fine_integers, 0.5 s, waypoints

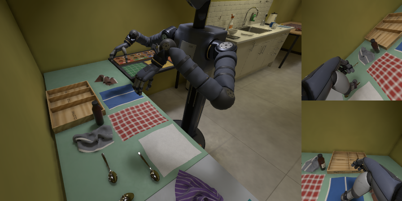R 448 -332 299, 31 40 -86, 90 -42 12, 88, tips 15 -5 125, 21 98 125, 4 98 125, -12 99 122, -28 98 106. L 531 123 332, 0 0 -100, -98 20 0, 26, tips 16 -31 122, 21 -69 124, 4 -75 125, -12 -78 122, -27 -80 110. Base. Camera 860 634 732, -47 -64 -61, -82 58 2
44790,-33175,29930,-24032,-15806,-7369,8804,1506,-492,12461,2100,9817,12510,405,9806,12525,-1244,9864,12168,-2793,9768,10583,53119,12345,33177,19876,-24315,38,2618,1609,-3076,12197,2094,-6927,12439,414,-7460,12455,-1241,-7795,12166,-2745,-7970,10960,0,0,0

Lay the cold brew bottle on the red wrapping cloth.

51832,-28445,24704,-24005,-12673,-10247,8779,1514,-483,12467,2097,9779,12499,400,9767,12527,-1248,9849,12170,-2817,9992,10508,49400,18056,28982,18780,-25149,-3,4476,1519,-1680,12421,2093,-7685,12541,413,-7656,12512,-1243,-7774,12163,-2743,-8002,10962,-3,1,-2
